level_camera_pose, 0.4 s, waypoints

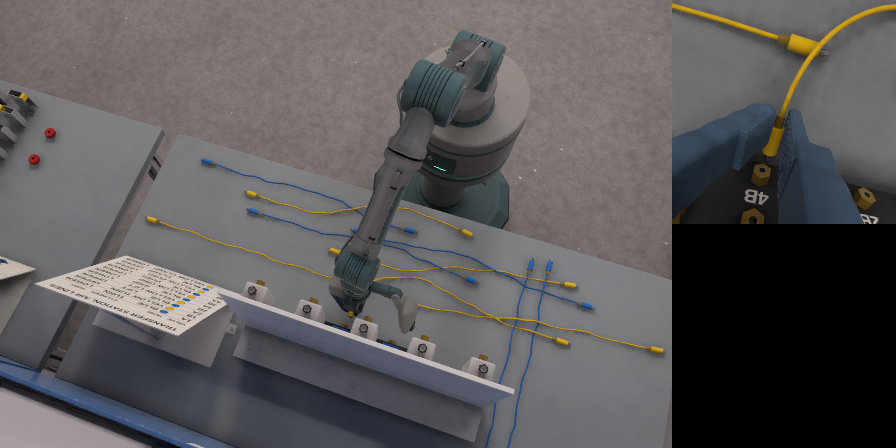R -20 1395 342, -3 100 -9, 94 0 -33, 9. Base. Camera 1437, -4 93 37, 100 5 0
R495849335497600491594500467009 B500500500

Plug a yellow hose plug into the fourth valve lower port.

R495850334497599490594500466005
